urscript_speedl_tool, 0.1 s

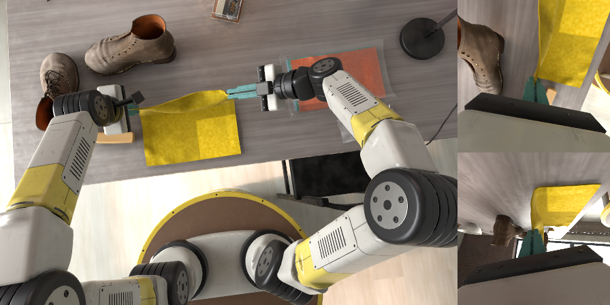R 10 804 255, -80 59 7, 12 27 -96, 3. L -263 807 212, 5 96 27, 11 26 -96, 3. Camera 942, 0 99 11, 100 0 0

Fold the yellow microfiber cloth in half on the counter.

speedl(in_tool([0.142, -0.098, 0.107, 0.13, 0.03, -0.16]), a=5) # right
rq_move(243) # right
speedl(in_tool([-0.015, -0.090, 0.164, 0.22, 0.03, 0.02]), a=5) # left
rq_move(255) # left
